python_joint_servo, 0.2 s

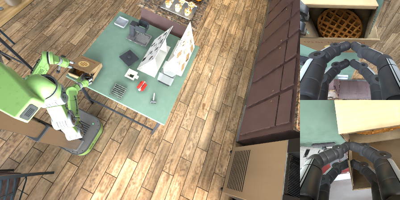R joints -40 -35 9 122 121 56 134, 431 -69 846, 88 8 -47, -3 99 11, 0, tips 18 -5 145, 18 5 145, -18 6 145, -18 -6 146. L joints -33 -34 56 109 111 138 66, 411 69 945, 46 4 -89, -8 100 0, 0, tips 18 8 147, 18 -6 147, -18 -7 147, -18 7 147. Torso joints 689. Base. Camera -22 -723 2064, 38 7 -92, 43 -89 11
right.servo_j([-0.704, -0.608, 0.150, 2.125, 2.119, 0.972, 2.333])
right.gripper.move(0.000)
right.move_thumb(0.018, -0.005, 0.145)
right.move_index(0.018, 0.005, 0.145)
right.move_middle(-0.018, 0.006, 0.145)
right.move_ring(-0.018, -0.006, 0.146)
left.servo_j([-0.569, -0.598, 0.981, 1.907, 1.931, 2.406, 1.153])
left.gripper.move(0.000)
left.move_thumb(0.018, 0.008, 0.147)
left.move_index(0.018, -0.006, 0.147)
left.move_middle(-0.018, -0.007, 0.147)
left.move_ring(-0.018, 0.007, 0.147)
torso.move(0.689)
base.move(0.000, 0.000, 0.000)

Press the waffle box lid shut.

right.servo_j([-0.700, -0.607, 0.150, 2.124, 2.125, 0.970, 2.331])
right.move_thumb(0.018, 0.018, 0.131)
right.move_index(0.018, -0.028, 0.122)
right.move_middle(-0.018, -0.027, 0.122)
right.move_ring(-0.018, 0.029, 0.122)
left.servo_j([-0.543, -0.539, 0.996, 1.824, 1.943, 2.432, 1.120])
left.move_thumb(0.018, -0.004, 0.141)
left.move_index(0.018, 0.010, 0.138)
left.move_middle(-0.018, 0.008, 0.139)
left.move_ring(-0.018, -0.008, 0.139)
